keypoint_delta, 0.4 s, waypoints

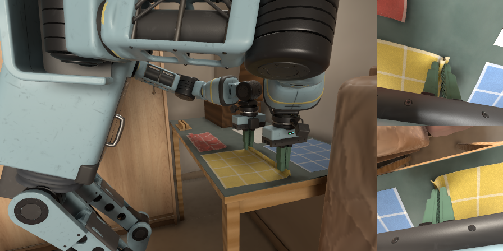R 257 270 529, 0 100 0, -97 0 -24, 2. L 211 271 715, 0 100 0, 97 0 23, 8. Base. Camera 1073, -1 24 97, 100 6 0

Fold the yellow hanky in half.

R483484496502499501511500504 L482483495503500501512501503 B500500500
